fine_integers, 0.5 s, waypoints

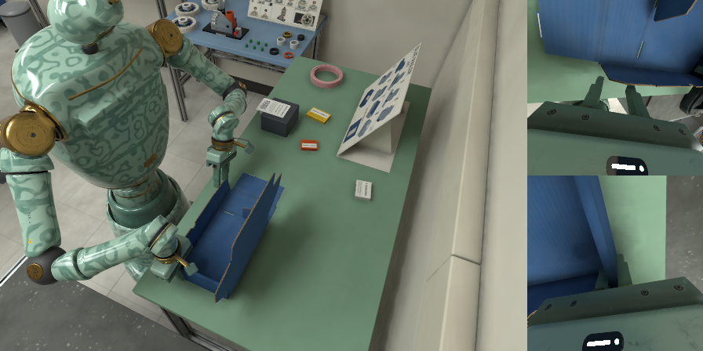R 465 -243 806, 8 1 -100, 9 -100 0, 9. L 390 62 839, 9 -37 -93, 8 -92 37, 40. Base. Camera 859 -461 1726, -32 54 -78, 87 50 -1
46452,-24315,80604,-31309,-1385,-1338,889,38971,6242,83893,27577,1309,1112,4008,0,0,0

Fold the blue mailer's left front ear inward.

46521,-24362,80359,-31327,-1360,-1372,0,39260,6268,83496,27585,1319,1156,8,12,-2,0
